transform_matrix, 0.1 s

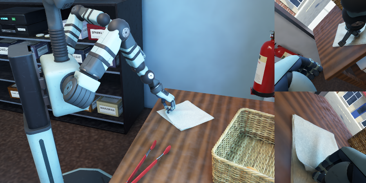R 499 -176 20, 1 0 -100, 74 -67 1, 0, tips 12 39 102, 13 49 104, 3 47 103, -11 46 102. L 435 68 206, 1 -1 -100, -87 50 -1, 62, tips 12 -2 104, 18 -77 106, 4 -76 105, -10 -77 102. Camera -61 -1083 673, 36 81 -46, 91 -42 -4
right matrix: 0.670 0.742 0.008 0.499 0.742 -0.670 -0.005 -0.176 0.002 0.009 -1.000 0.020; gripper: 0.000; thumb: 0.012 0.039 0.102; index: 0.013 0.049 0.104; middle: 0.003 0.047 0.103; ring: -0.011 0.046 0.102
left matrix: -0.498 -0.867 0.005 0.435 -0.867 0.498 -0.006 0.068 0.002 -0.007 -1.000 0.206; gripper: 0.062; thumb: 0.012 -0.002 0.104; index: 0.018 -0.077 0.106; middle: 0.004 -0.076 0.105; ring: -0.010 -0.077 0.102

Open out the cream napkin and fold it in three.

right matrix: 0.669 0.743 0.008 0.501 0.743 -0.669 -0.005 -0.177 0.001 0.009 -1.000 0.026; thumb: 0.017 0.062 0.087; index: 0.016 0.032 0.097; middle: 0.004 0.040 0.101; ring: -0.011 0.045 0.102
left matrix: -0.498 -0.867 0.005 0.436 -0.867 0.498 -0.004 0.068 0.001 -0.006 -1.000 0.206; thumb: 0.013 -0.002 0.105; middle: 0.004 -0.077 0.105
